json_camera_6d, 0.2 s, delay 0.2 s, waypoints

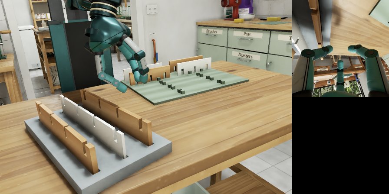R -29 -41 572, 48 86 19, 84 -51 17, 46, tips 0 -31 153, 27 16 153, -27 16 152. Base. Camera 289, -6 -93 -36
{"arm": {"position": [-0.029, -0.041, 0.572], "rotation": [-0.242, -0.083, 0.967, 0.843, -0.511, 0.167], "gripper": 0.046, "thumb": [0.000, -0.031, 0.153], "index": [0.027, 0.016, 0.153], "middle": [-0.027, 0.016, 0.152]}, "base": [0.000, 0.000, 0.000]}

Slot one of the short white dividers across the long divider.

{"arm": {"position": [0.028, -0.076, 0.627], "rotation": [-0.008, -0.167, 0.986, 0.790, -0.606, -0.096], "gripper": 0.046, "thumb": [0.000, -0.030, 0.152], "index": [0.027, 0.015, 0.153], "middle": [-0.027, 0.015, 0.152]}, "base": [0.001, 0.000, 0.000]}
